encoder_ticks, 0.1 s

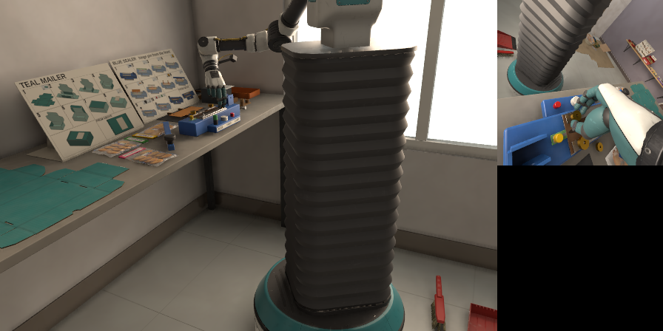R joints 12 44 72 78 -102 -108, 339 -448 865, 1 1 -100, -16 99 0, 19, tips 16 29 124, 24 64 125, 6 63 124, -10 43 56, -22 42 51. Torso joints 459. Base. Camera 397 1229 1277, -9 -92 -38, -99 11 -5
2182,2554,2872,2940,892,814,19,16,29,124,24,64,125,6,63,124,-10,43,56,-22,42,51,459,0,0,2048

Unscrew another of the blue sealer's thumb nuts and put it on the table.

2034,2647,2980,3069,1148,1075,29,15,24,124,24,68,126,6,69,125,-10,40,59,-22,41,55,459,0,0,2048
